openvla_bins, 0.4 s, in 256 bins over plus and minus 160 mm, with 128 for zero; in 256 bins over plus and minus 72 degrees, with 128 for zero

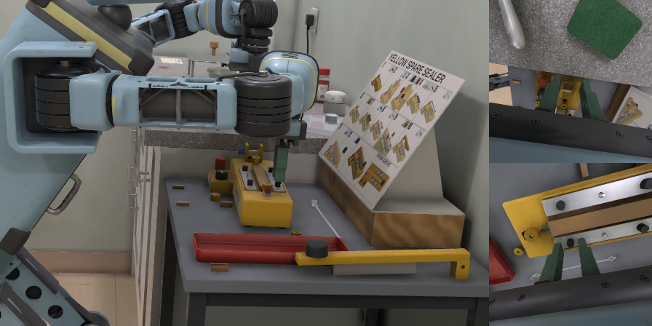R 71 22 1686, -9 96 25, -10 -26 96, 24. L 13 -146 1936, -9 96 25, 99 6 11, 30. Base. Camera 536, 9 -96 -25

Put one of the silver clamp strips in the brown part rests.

127 135 130 128 129 127 55 128 128 128 128 128 128 70 128 128 128
